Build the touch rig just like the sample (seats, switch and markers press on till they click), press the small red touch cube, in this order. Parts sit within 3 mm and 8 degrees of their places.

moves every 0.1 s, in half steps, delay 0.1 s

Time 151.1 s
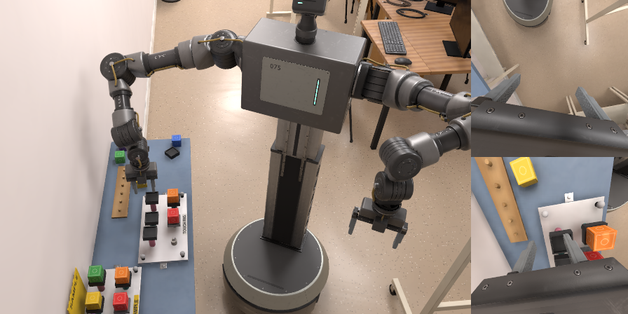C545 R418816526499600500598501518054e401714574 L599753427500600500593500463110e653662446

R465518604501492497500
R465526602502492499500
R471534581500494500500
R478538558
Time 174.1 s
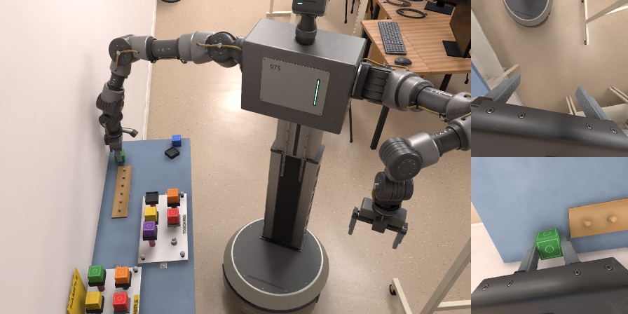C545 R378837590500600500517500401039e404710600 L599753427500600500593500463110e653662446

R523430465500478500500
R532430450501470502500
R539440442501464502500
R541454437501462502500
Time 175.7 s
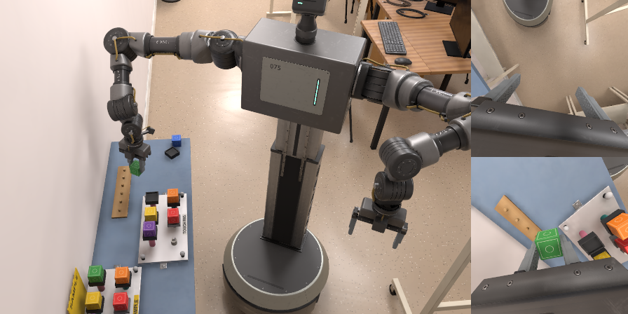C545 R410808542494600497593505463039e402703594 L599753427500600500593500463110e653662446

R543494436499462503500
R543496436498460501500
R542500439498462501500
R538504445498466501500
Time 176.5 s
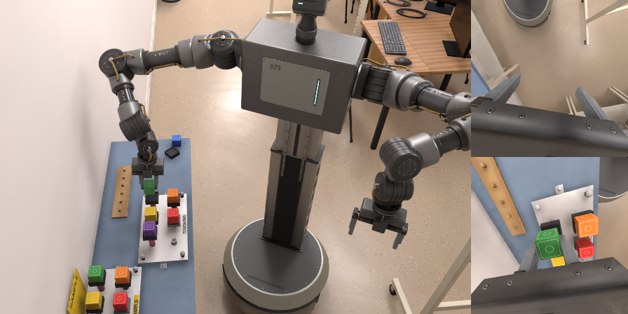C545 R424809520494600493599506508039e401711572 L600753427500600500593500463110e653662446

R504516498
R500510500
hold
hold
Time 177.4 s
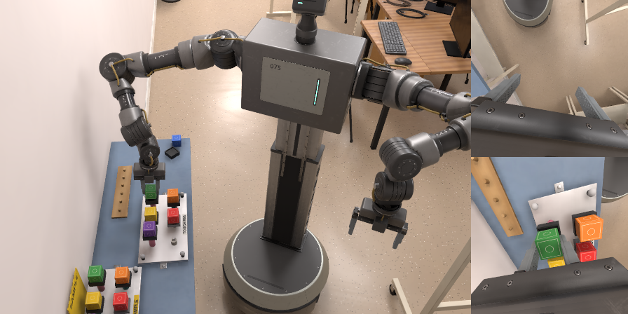C545 R425814519494600492599507510039e401713569 L599753427500600500593500463110e653662446

R504506505
R505502506502500499500
R503504503506500495500
R501506502511500491500
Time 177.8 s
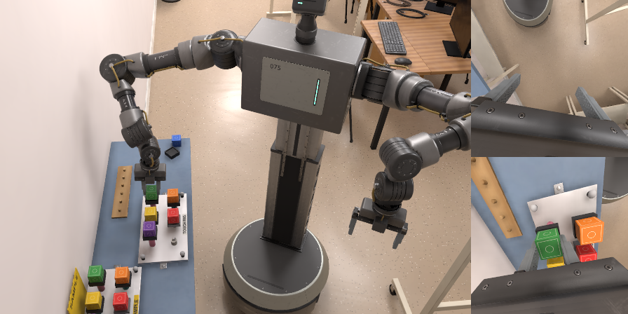C545 R426816520494600493599506510039e401714569 L599753427500600500593500463110e653662446

R500508500511500491500
R499508498508500494500
R499506498505500497500
hold
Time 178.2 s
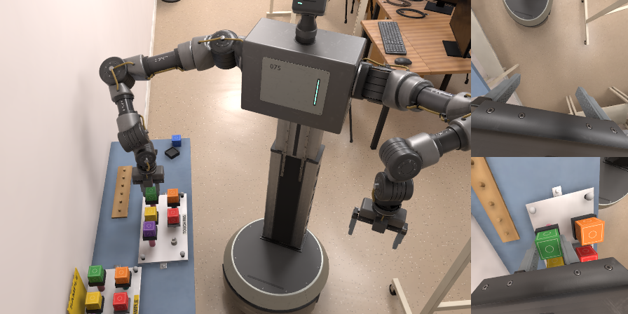C545 R425817519500600500599500511039e402715566 L599753427500600500593500463110e653662446

hold
hold
R500502500500500500523
hold
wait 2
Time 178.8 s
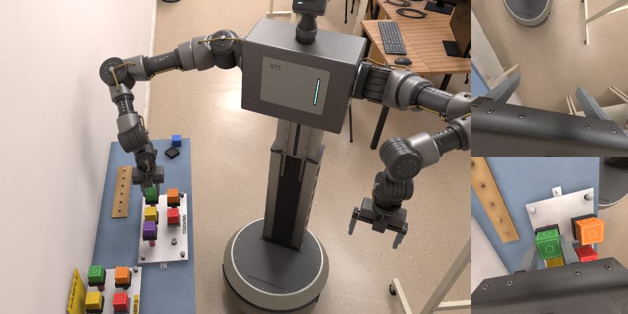C545 R426817519500600500599500511042e402715565 L600753427500600500593500463110e653662446

hold
hold
R498490501
R498472501
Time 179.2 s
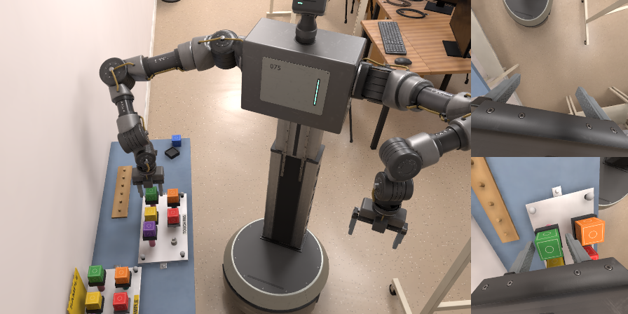C545 R426818519500600500599500511062e402715565 L599753427500600500593500463110e653662446

R502456510500498500500
R504448529500494500500
R505456555500488500500
R508478580500480500500
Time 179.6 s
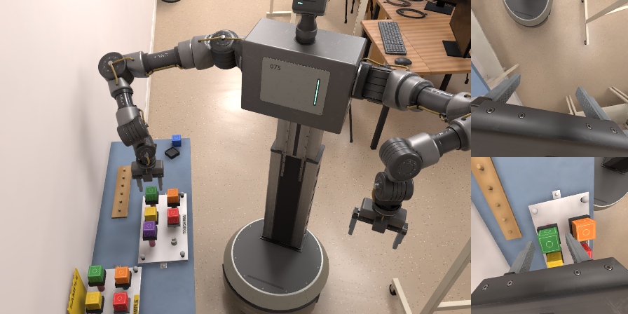C545 R426810522500600500599500513062e401711569 L599753427500600500593500463110e653662446

R510498599500476500500
R511508605502476499500
R511510605502476499500
R510512603499476498500
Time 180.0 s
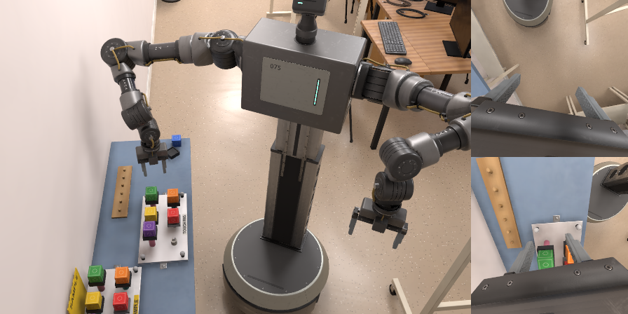C545 R428807541500600500596500528062e401707586 L599753427500600500593500463110e653662446

R512516602499476498500
R512520602500476500500
R510522603500476500500
R510524603500476500500
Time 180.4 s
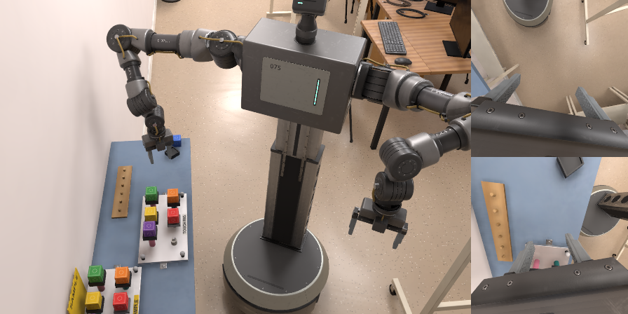C545 R430811562500600500590500544062e404702603 L600753427500600500593500463110e653662446

R511528601500476500500
R510532599500476500500
R509538595500476500500
R509546591500478500500
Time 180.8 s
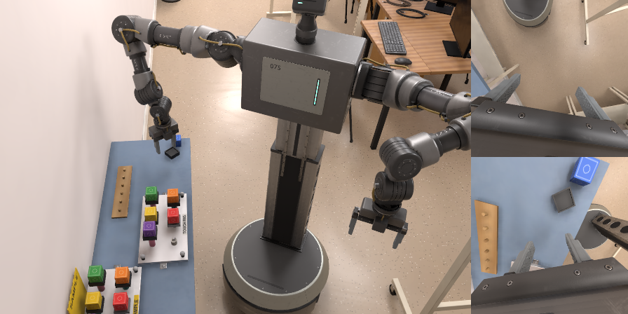C545 R432817584500600501580500559062e407696612 L599753427500600500593500463110e653662446

R507550578499482498500
R505550555497486499500
R503544530498492501500
R503538512
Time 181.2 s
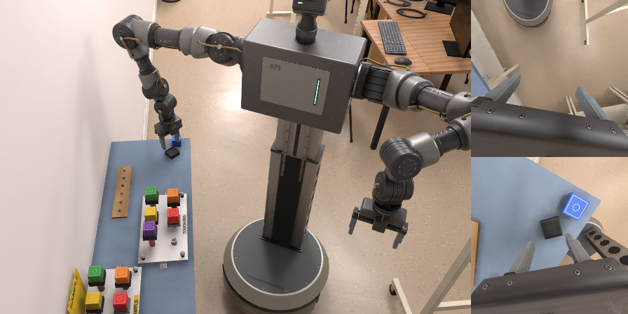C545 R434827600500600500572500570062e407700611 L600753427500600500593500463110e653662446

R502528504
R502516499500500500500
R500506500
R500502500
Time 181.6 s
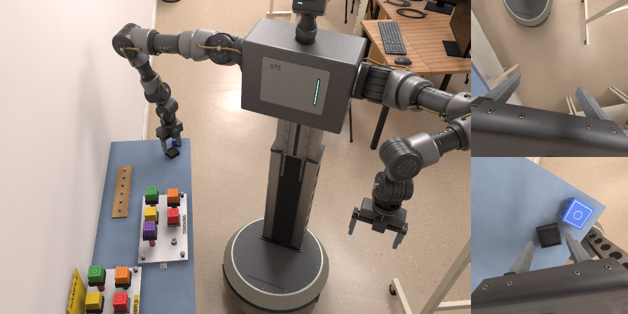C545 R434833601500600500571500571062e406706608 L599753427500600500593500463110e653662446

hold
hold
R500512500
R500526500
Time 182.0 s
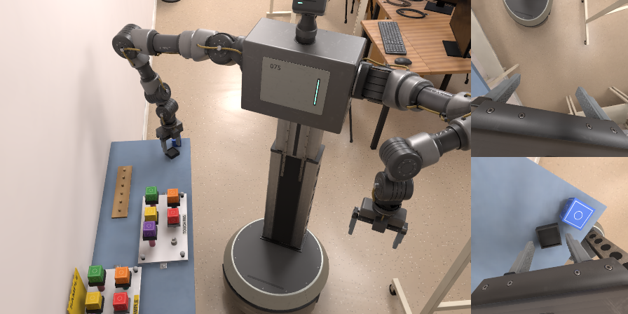C545 R434834601500600500571500571062e406706608 L599753427500600500593500463110e653662446

R500534500
R500534500
R500526500e503526492
R500516500e504518500
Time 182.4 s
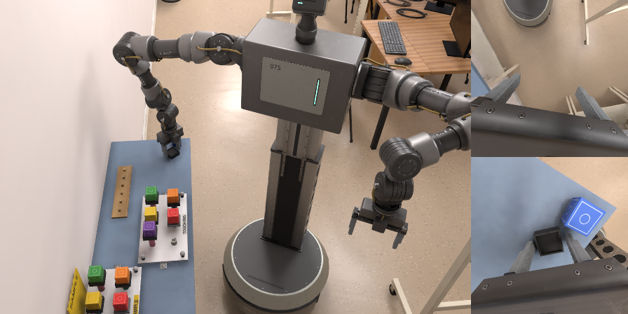C545 R434841601500600500571500571062e406713604 L599753427500600500593500463110e653662446

hold
R502502499
hold
R500500500500500500460
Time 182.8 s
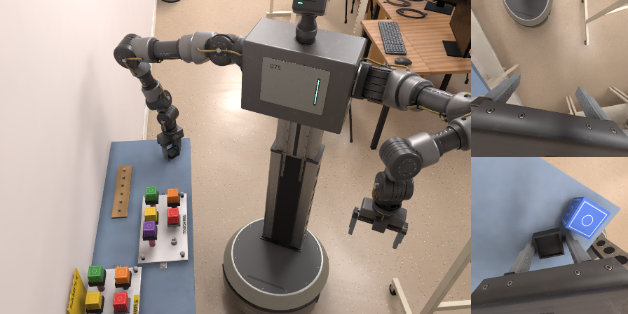C545 R434842601500600500571500571062e406715604 L600753427500600500593500463110e653662446

R500500500500500500460
R500500500500500500460
R500500500500500500460
R500500500500500500490
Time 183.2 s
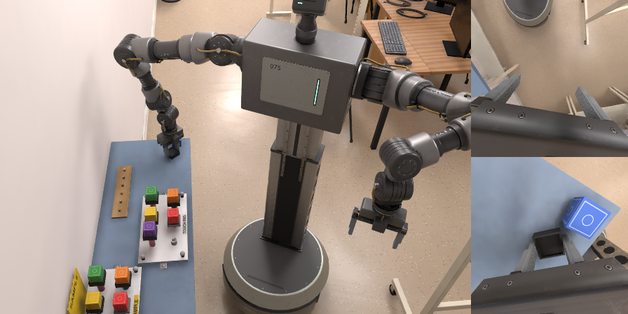C545 R434842601500600500571500571047e406715604 L599753427500600500593500463110e653662446

R500500500500500500490
R500490500500498500490
R501472497
R501452484500496500500
R505438463500492500500
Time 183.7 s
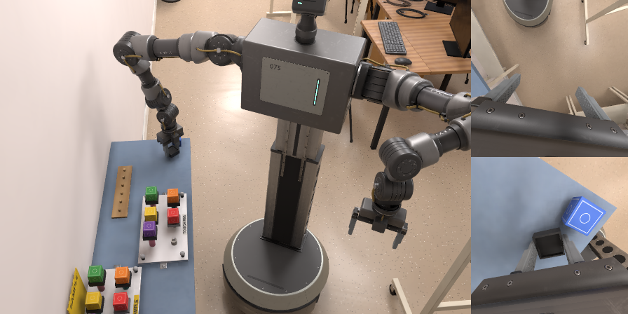C545 R434840601500600500570500571047e406712605 L599753427500600500593500463110e653662446

R509434439500488500500
R511438420500484500500
R511446409502482499500
R513454404502480499500
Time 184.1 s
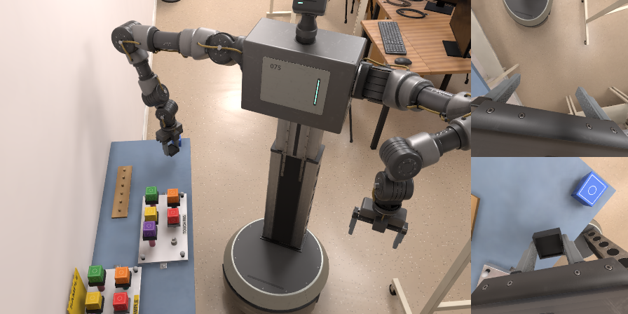C545 R436825587500600500563500578047e406703609 L600753427500600500593500463110e653662446

R513460399500478500500
R514464397500478500500
R514468397500478500500
R513472395501478502500
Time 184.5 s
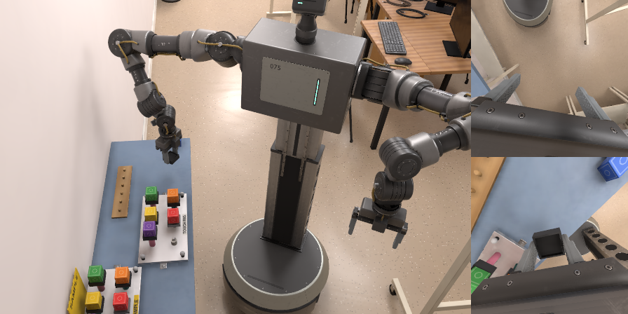C545 R439817566500600500550500587047e404705602 L599753427500600500593500463110e653662446

R513476395501478502500e488538402
R514478392500478500500e494530391
R514482392502478499500
R515486394502478499500
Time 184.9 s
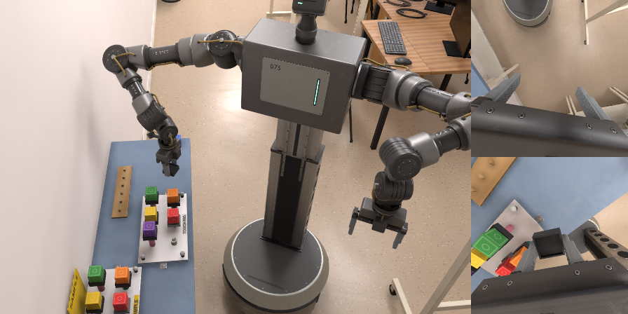C545 R442811544500600500535500594047e401713583 L599753427500600500593500463110e653662446

R516488391500476500500
R516490391500476500500
R514496392500476500500
R514500392498478501500e524500399
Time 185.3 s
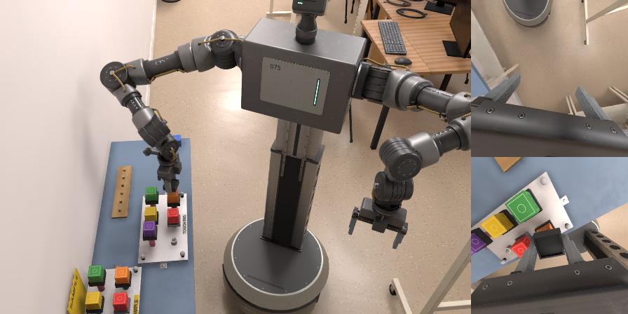C545 R445809521501600501518499598047e403717561 L599753427500600500593500463110e653662446

R516506391498478501500e527492397
R514512392498478501500e534498403
R513522395500478500500
R513534399500478500500
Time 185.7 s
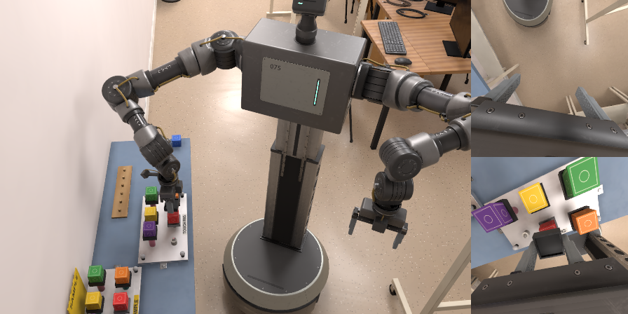C545 R448811498500600500502499600047e409717540 L599753427500600500593500463110e653662446

R512548415498482501500
R509556439498486501500
R506556464498492501500
R502548486
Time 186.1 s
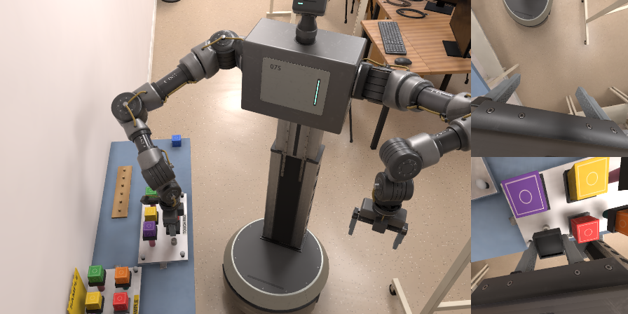C545 R450821482500600501490499599047e418722526 L600753427500600500593500463110e653662446

R499536498
R499524503
R500514500
R500508500
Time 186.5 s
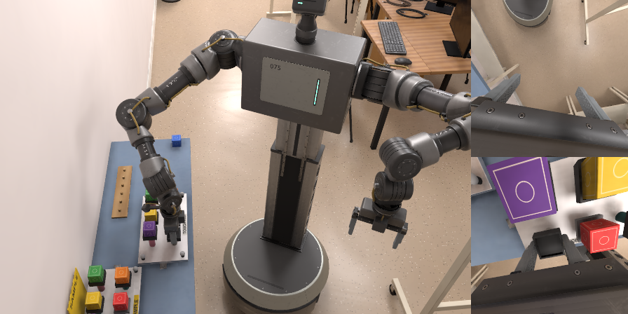C545 R450828481500600500489500599047e421727524 L599753427500600500593500463110e653662446

R500504500
hold
hold
R499504503
R497510503500498500500
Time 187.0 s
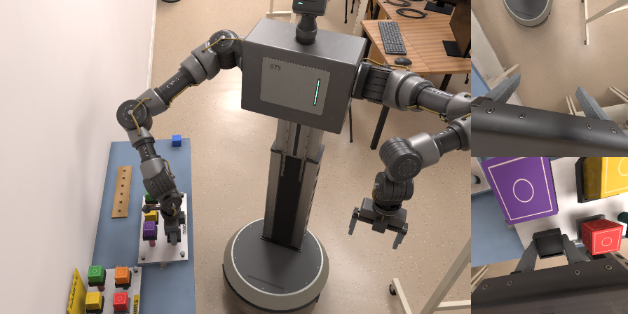C545 R450829480500600500489500599047e422728524 L600753427500600500593500463110e653662446

R496510502
R500508500
R500510500
R500514500
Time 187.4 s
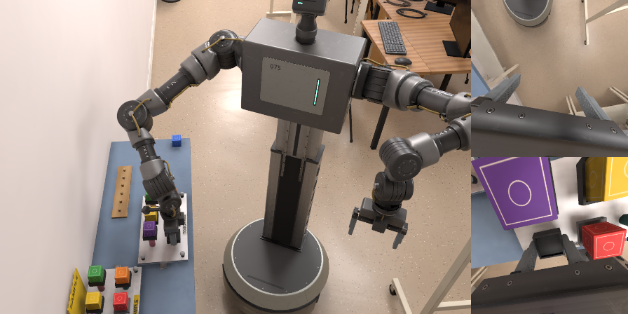C545 R449831481500600500489500599047e422729524 L599753427500600500593500463110e653662446

R501516502
R501514502
R501510502
hold
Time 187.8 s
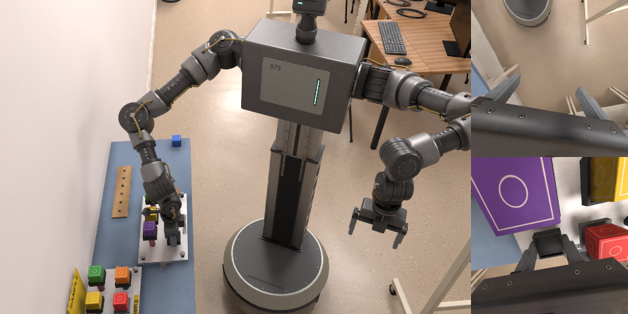C545 R449834480500600500489500599047e423731524 L599753427500600500593500463110e653662446

R501510502
hold
hold
R501506502
R501502502500500500514
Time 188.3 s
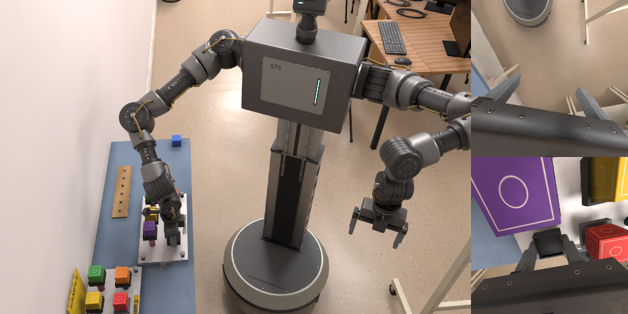C545 R449834480500600500489500599047e423731524 L600753427500600500593500463110e653662446

R501500502500500500513
hold
hold
hold
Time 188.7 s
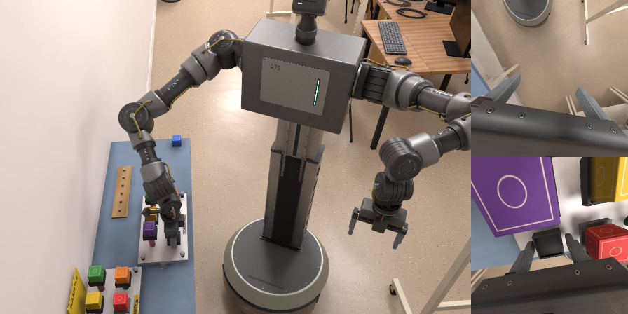C545 R449834481500600500489500599060e423731524 L599753427500600500593500463110e653662446

hold
R500498500
R498482501
R498460501
R499436503
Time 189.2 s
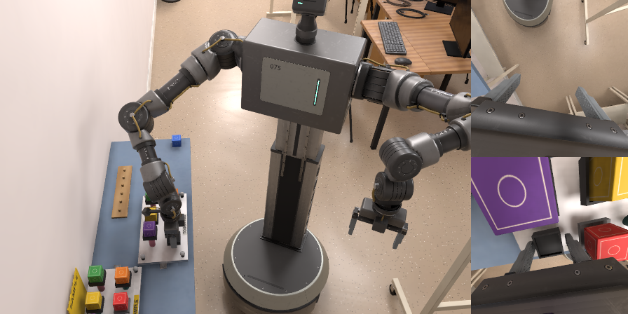C545 R449832481500600500489500599060e422730524 L599753427500600500593500463110e653662446

R499422512
R497426541
R493440571502500499494
R490458593
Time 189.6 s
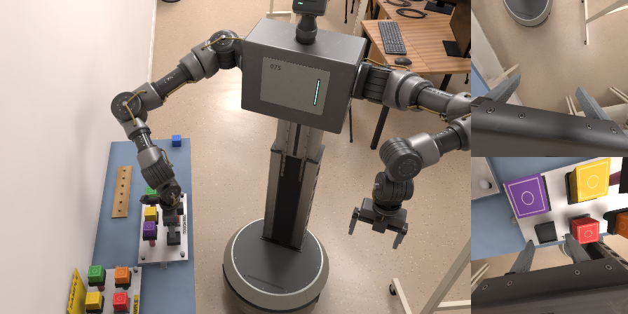C545 R449818484500600499489500599060e417722528 L600753427500600500593500463110e653662446

R490472604
R490484608
R491488610
R490492606500502500500
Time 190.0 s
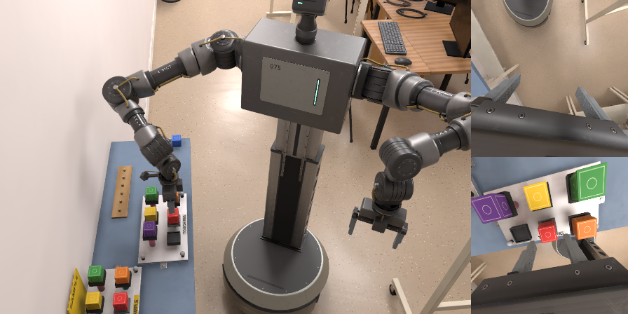C545 R447811502500600500489500599054e408718544 L599753427500600500593500463110e653662446

R490496606
R490500608
R490502608
R490504608
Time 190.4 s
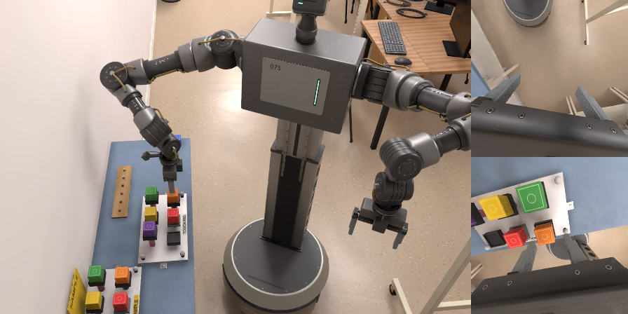C545 R445810527500600500489500599054e403716563 L600753427500600500593500463110e653662446

R491504605
R491506605
R491506605
R490508608
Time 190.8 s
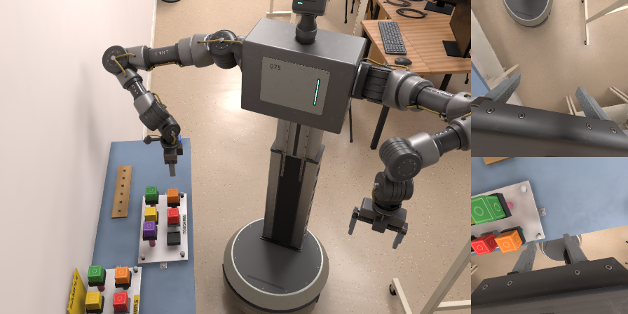C545 R443811549500600500489500599054e401712585 L599753427500600500593500463110e653662446

R490510606
R490512606
R490514606
R491514605
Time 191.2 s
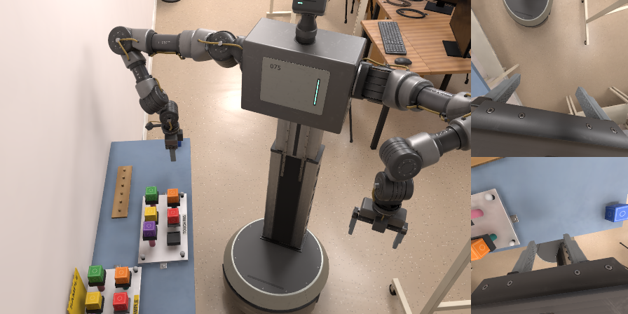C545 R441813569500600500489500599054e404702605 L599753427500600500593500463110e653662446

R490516604
R489518604e515470537 Le500500500
R490520602e511482524
R490526602500502500500e504498505
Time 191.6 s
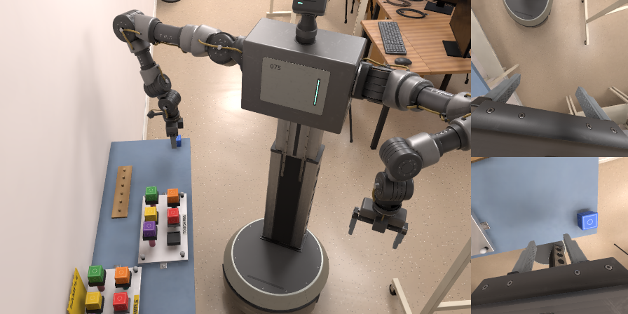C545 R439817594500600500489500599054e408694615 L600753427500600500593500463110e653662446

R491528599e492516488
R492530579
R496532559
R497532532
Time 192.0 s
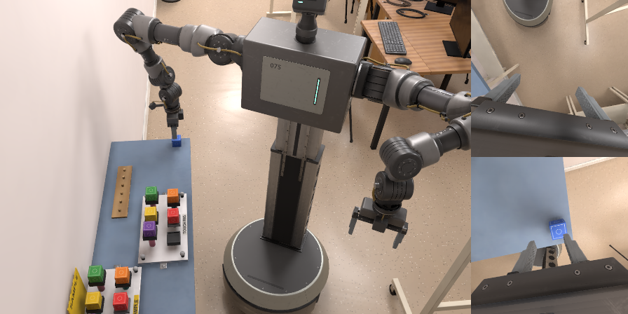C545 R437822614500600501490499600054e408696614 L599753427500600500593500463110e653662446

R499528516
R500520504
R500512500
hold
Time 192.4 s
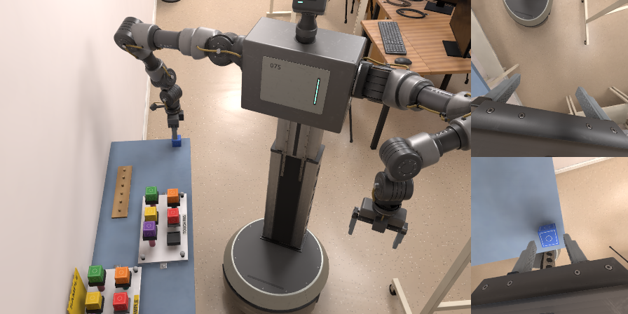C545 R436828619500600500490500600054e407703612 L599753427500600500593500463110e653662446

hold
R502500499
hold
hold
R504506498
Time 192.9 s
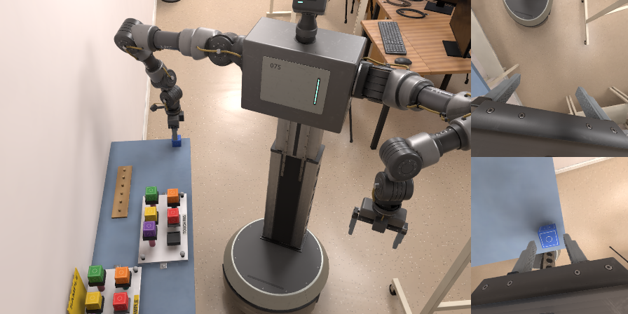C545 R437829619500600500490500600054e407703612 L599753427500600500593500463110e653662446

R507512497
R505516497498500501500
R500518500
R500530500
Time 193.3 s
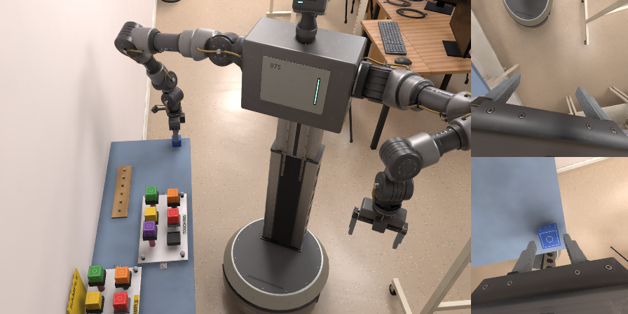C545 R437831618500600500490500600054e407706611 L599753427500600500593500463110e653662446

R500540500e505536497
R500534500
R502520504
R501510497
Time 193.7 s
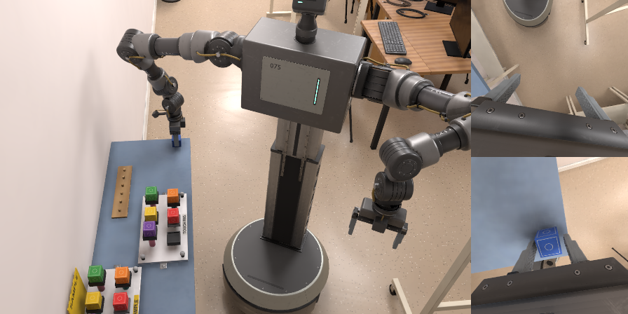C545 R437838619500600500490500600054e408713610 L599753427500600500593500463110e653662446

hold
hold
R500500500500500500460
R500500500500500500460
R500500500500500500460
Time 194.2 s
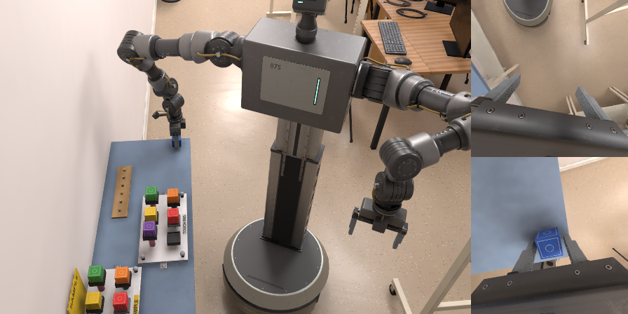C545 R438839618500600500490500600054e408714609 L600753427500600500593500463110e653662446

R500500500500500500460
R500496500
R499482498
R500464491
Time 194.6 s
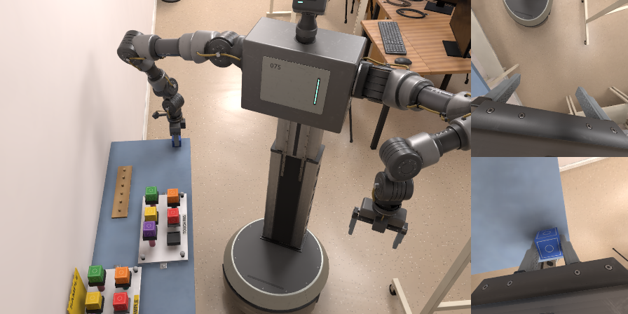C545 R438839618500600500490500600039e408714609 L599753427500600500593500463110e653662446

R504448470
R505440445499500498500
R506442422
R508450408499500498500
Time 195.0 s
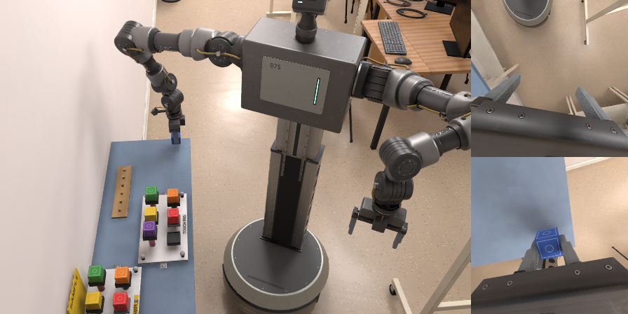C545 R438829612500600499490501600039e407704611 L599753427500600500593500463110e653662446

R509458401499500498500
R510464396498500496500
R510468396
R510472396499500498500
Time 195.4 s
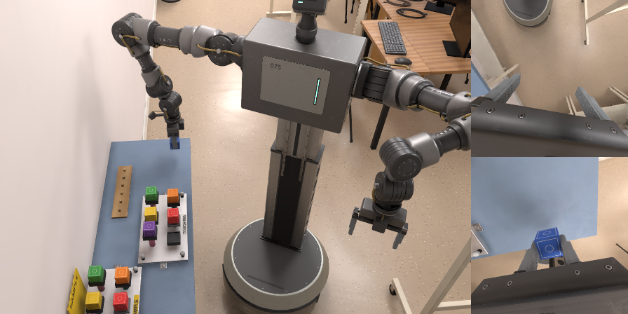C545 R440821595501600499490501600039e406697611 L600753427500600500593500463110e653662446

R510474394499500498500
R510476394499498498500
R510478392499498498500
R509482395499500498500
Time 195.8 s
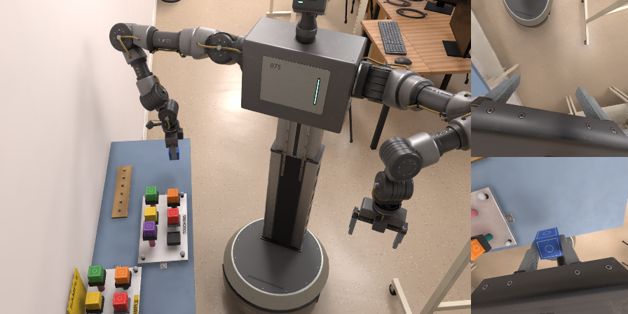C545 R442814570503600497490503599039e404703605 L599753427500600500593500463110e653662446

R509484395499500498500e488546417
R510486394
R509488390
R510490392499500498500
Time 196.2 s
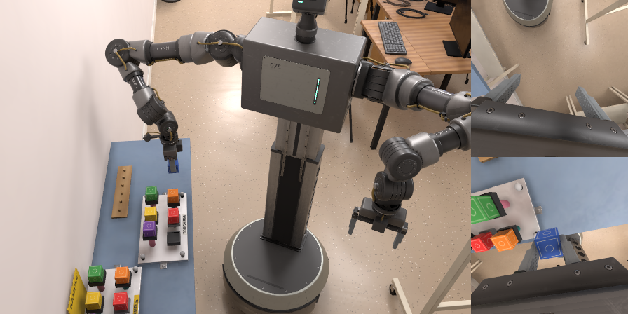C545 R444810547504600496490504599039e402712589 L599753427500600500593500463110e653662446

R510490392
R511492391497498499500
R512496393497498499500
R511500391
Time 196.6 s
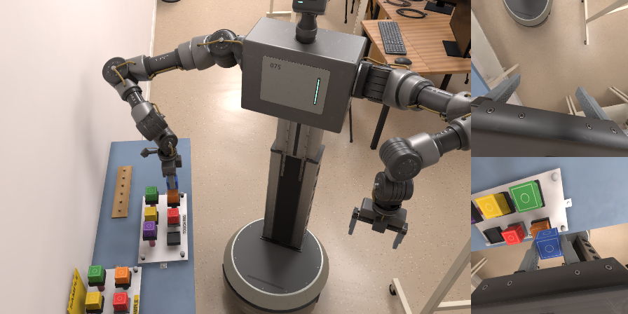C545 R446808524505600496489505599039e403719569 L599753427500600500593500463110e653662446

R511502391499500498500e518506406
R510506394499500498500e521496407
R509512395497500499500e527502415
R510522398497500499500e533512423
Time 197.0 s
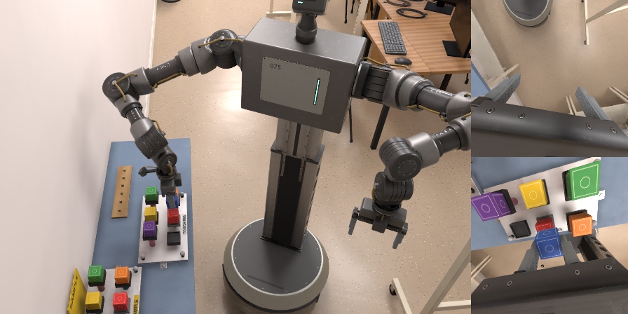C545 R448809501507600495489506599039e407721549 L599753427500600500593500463110e653662446

R508532413497500499500
R505538434
R502540462
R501538484
